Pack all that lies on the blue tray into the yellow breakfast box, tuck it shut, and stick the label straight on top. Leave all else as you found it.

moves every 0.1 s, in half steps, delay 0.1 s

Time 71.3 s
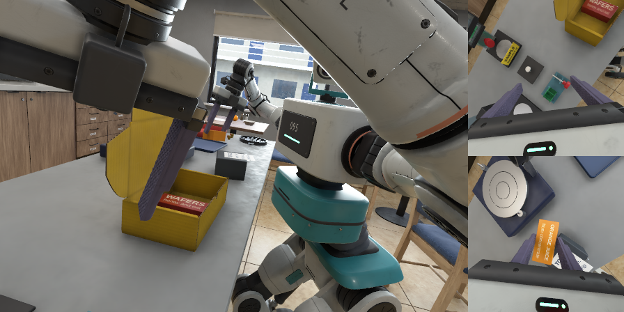C514 R488546486470595496583528548054e527511554 L467533305467592521584518551128e552511293

R506488364505474503500e397410424
R501494361504472501500e397416404
R499494362506472501500e404424386
R497496362506472501500e416436374
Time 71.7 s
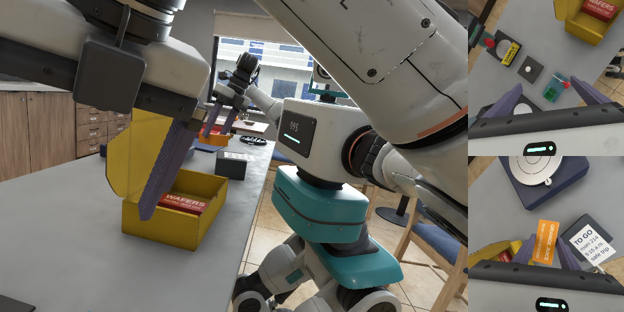C514 R488544457469595496571526565054e505492533 L467532305467592521584518551128e552511293

R493498361507474503500e428446365
R491500361509474502500e442458361
R487500364508472500500e458470359
R483500365510472500500
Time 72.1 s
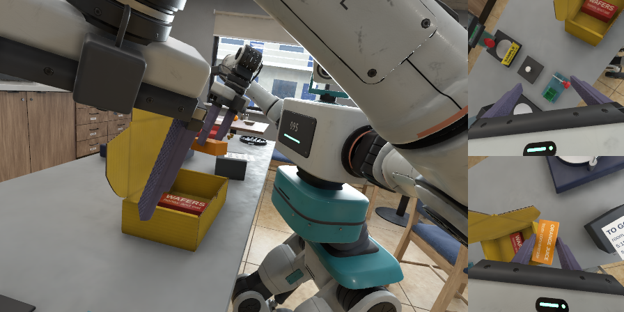C514 R487544428469595497556521580054e493483503 L467533305467592521584518551128e552511293

R479506365510474500500
R478514368510474500500
R475520372512472500500
R474522377512472500500
